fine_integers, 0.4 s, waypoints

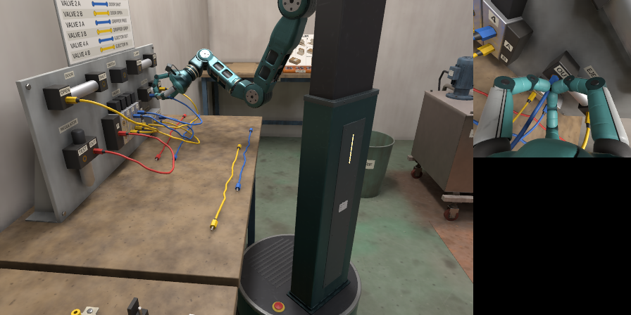R 501 329 988, 54 71 -46, 84 -51 21, 6, tips 0 -13 136, 7 4 134, -11 7 136. Base. Camera -690 864 1290, 71 -56 -42, -62 -78 -2
50098,32933,98835,-20320,-13171,-13882,603,0,-1260,13582,716,413,13405,-1133,654,13608,0,0,0

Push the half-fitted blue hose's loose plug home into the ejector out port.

49804,32577,98900,-20354,-13135,-13926,3156,0,-2452,13611,2080,1208,13683,-2076,1179,13624,-3,1,-8
